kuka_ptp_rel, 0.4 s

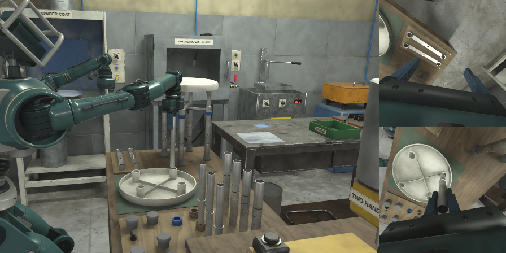R joints 98 7 -90 43 -85 97 -78, 609 -89 245, 0 0 -100, 92 40 0, 21. L joints 89 53 -64 88 88 -115 34, 485 332 293, 0 0 -100, 0 100 0, 110. Torso joints 304. Base. Camera -176 -1268 607, 58 78 -25, 81 -59 2

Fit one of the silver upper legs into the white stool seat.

R: PTP_REL {A1 -0.32, A2 -0.70, A3 -0.16, A4 -1.78, A5 -0.20, A6 -0.27, A7 -1.12}
R: GRIP(0.5)
